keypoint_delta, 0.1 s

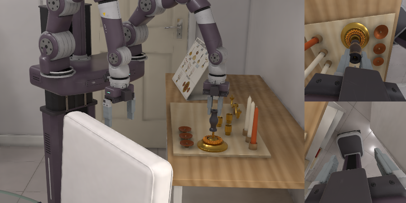R -105 555 1459, 0 100 0, -70 0 -71, 94. L 255 591 1654, -1 100 0, -95 -1 31, 28. Base. Camera 751, 1 32 95, 100 -2 0

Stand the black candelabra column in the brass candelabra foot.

R500500500499500500499500500 L499526501511501495492500502 B500500500
